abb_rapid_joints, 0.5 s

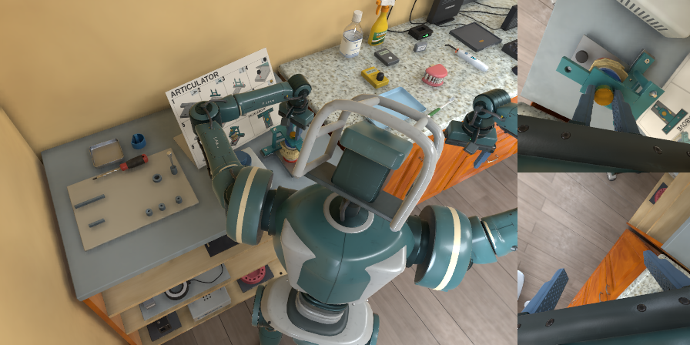R joints -23 128 33 114 -56 80 -141, 384 -290 288, 0 0 -100, 0 100 0, 110. L joints 87 40 -86 94 -92 92 -153, 494 182 144, 0 0 -100, 45 89 0, 26. Torso joints 462. Base. Camera -407 80 1119, 58 15 -80, 25 -97 1
T_ROB_R: MoveAbsJ [-22.7,128.3,32.9,113.8,-56.1,80.3,-140.6], vmax, fine, tool0;
T_ROB_R: g_MoveTo 110.0;
T_ROB_L: MoveAbsJ [86.7,39.9,-86.3,93.6,-92.3,91.6,-153.4], vmax, fine, tool0;
T_ROB_L: g_MoveTo 25.6;
Set_torso [462.0];
Set_base [0.0,0.0,0.0];

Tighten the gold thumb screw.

T_ROB_L: MoveAbsJ [86.7,39.9,-86.2,93.8,-92.3,91.7,-152.3], vmax, fine, tool0;
T_ROB_L: g_MoveTo 40.6;
Set_base [0.1,0.0,0.0];
